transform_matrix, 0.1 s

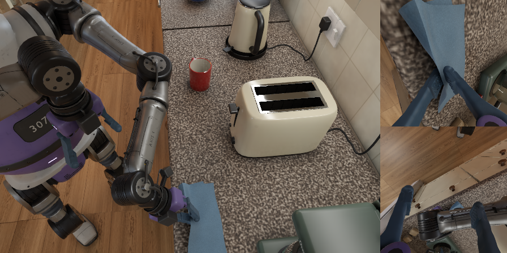R 444 34 253, 0 0 -100, 0 100 0, 100. L 657 97 24, 48 35 -80, 45 68 57, 2. Camera 794 -61 713, -39 45 -81, 77 64 -1
right matrix: -1.000 0.000 0.000 0.444 0.000 1.000 0.000 0.034 0.000 0.000 -1.000 0.253; gripper: 0.100
left matrix: -0.749 0.453 0.484 0.657 0.640 0.684 0.350 0.097 -0.172 0.572 -0.802 0.024; gripper: 0.002

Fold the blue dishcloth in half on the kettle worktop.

right matrix: -1.000 0.000 0.000 0.444 0.000 1.000 0.000 0.033 0.000 0.000 -1.000 0.252
left matrix: -0.749 0.454 0.484 0.657 0.640 0.684 0.350 0.097 -0.172 0.571 -0.802 0.024; gripper: 0.004
